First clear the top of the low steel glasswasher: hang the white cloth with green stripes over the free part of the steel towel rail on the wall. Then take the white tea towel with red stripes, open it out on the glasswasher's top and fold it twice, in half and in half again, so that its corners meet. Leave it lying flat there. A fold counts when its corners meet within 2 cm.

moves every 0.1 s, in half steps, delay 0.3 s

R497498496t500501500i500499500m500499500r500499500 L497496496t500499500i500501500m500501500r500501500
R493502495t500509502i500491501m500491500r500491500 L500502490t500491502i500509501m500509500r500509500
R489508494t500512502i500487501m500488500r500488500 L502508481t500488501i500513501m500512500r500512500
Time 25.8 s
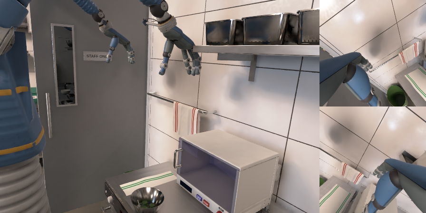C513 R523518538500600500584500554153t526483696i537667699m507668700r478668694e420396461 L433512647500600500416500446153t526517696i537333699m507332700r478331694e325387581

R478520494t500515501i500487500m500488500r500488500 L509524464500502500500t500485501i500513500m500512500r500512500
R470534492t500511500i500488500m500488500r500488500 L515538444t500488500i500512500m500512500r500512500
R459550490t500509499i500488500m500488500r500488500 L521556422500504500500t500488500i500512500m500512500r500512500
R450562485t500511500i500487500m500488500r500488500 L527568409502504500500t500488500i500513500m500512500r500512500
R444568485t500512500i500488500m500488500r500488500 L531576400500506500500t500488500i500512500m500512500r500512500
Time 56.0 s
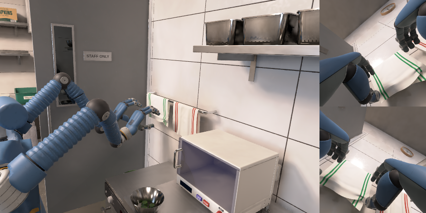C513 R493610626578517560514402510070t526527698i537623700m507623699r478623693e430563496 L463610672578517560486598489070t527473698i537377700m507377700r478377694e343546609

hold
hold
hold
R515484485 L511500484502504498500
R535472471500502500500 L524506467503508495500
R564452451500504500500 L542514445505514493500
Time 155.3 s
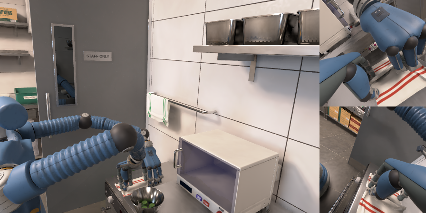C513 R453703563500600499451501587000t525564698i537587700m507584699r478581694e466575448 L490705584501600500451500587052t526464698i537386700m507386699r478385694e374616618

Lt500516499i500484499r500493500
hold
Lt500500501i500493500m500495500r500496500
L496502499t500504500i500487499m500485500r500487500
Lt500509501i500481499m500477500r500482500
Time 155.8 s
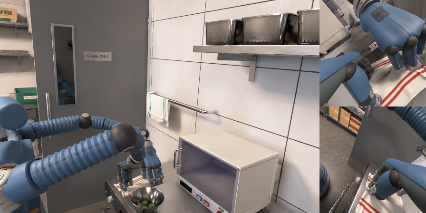C513 R453703563500600499451501587000t525564698i537587700m507584699r478581694e466575448 L490706584501600500451500587102t526491697i537359699m507368699r478367694e374616619

Li500484499m500478500
Lm500485499
Li500503501
Lt500495500i500509502m500502500r500502500
Lt501485501i500515503m500509501
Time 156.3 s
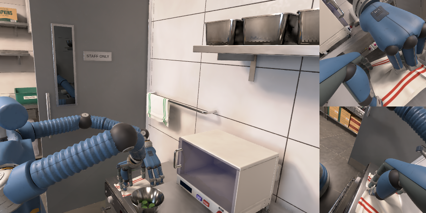C513 R453703563500600499451501587000t525564698i537587700m507584699r478581694e466575448 L490706584501600500451500587134t526501698i537338698m507343699r478349694e374616619

L496502501t501475501i500517503m500513502
Lt501477501i500515502m500511501r500502500
Lt501488499i500510500m500507500r500505500
Lt500499499m500505500r500508500
Li500505499m500506500r500510500
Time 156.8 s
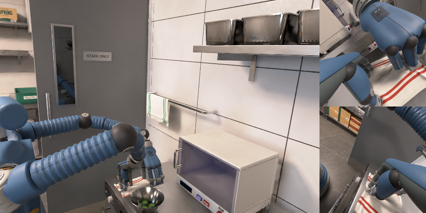C513 R453703562500600499451501587000t525564698i537587700m507584699r478581694e466575448 L490706584501600501451500587105t527483699i537354701m507350700r478350694e374615618

Lt500503500m500506500r500509500
Lt500503500m500505500r500507500
Li500503500m500504500r500505500
Lr500504500
L496504501t500499500i500504500m500502500
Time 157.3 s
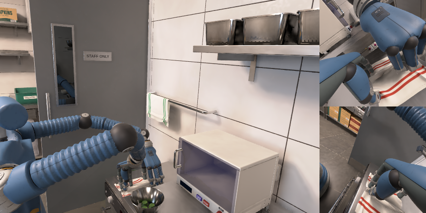C513 R453703562500600499451501587000t525564698i537587700m507584699r478581694e466575448 L490706584501600500451500587091t527478698i537362700m507360700r478363694e374616618

L496502501t500489499i500509500m500504500r500502500
L496498501502498502500t501477497i500515499m500508499
L494492501t502471495i500519498m500511498r500503500
L494486501t501480497i500515499m500511499r500508500
L492482500t500494500i500509500m500509500r500511500
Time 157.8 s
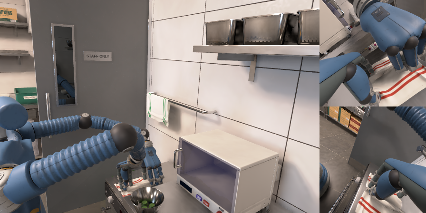C513 R453703563500600499451501587000t525564698i537587700m507584699r478581694e466575448 L490706584501600500451500587081t527473698i537367700m507365700r478368694e374615618

L487484496t499504502i500503501m500507501r500511500
R498498500 L483490497t499506502m500505500r500510500
L481494498t499505501m500504500r500508500
L481494498t499504501r500506500
R498498498502502498500 L481494496t499504501
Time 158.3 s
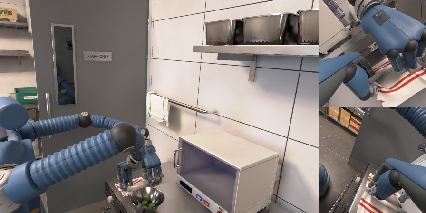C513 R453703562500600499451501587000t525564698i537587700m507584699r478581694e466575448 L489703584500600501450499587044t528453696i537386699m508381699r478381694e373613620

R498498498 L485496497498500502500
L487498498t500502501r500501500
Lt500502501i500499500m499500501
L496502499
Lm500501500r500501500
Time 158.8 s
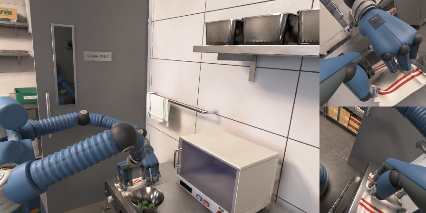C513 R453703563501600500451501587000t525564698i537587700m507584699r478581694e465575448 L485703584500600501450499587048t526459697i537386699m508384699r478388694e370611622

Lm500501500
Li500501500
hold
hold
R498500498 L498498498
R498504498 L498502498500502498500
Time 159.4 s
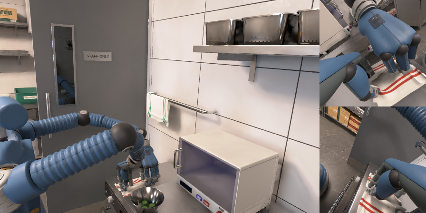C513 R453703563501600500451501587000t525564698i537587700m507584699r478581694e465575448 L485704584499600501450499587050t526461698i537386699m507384699r478390694e370612622

R498510498498498500500 L498506498
R498512500 L498508498
R498510500 L498506498
L497504496
R497500496 L498504498
L498504498
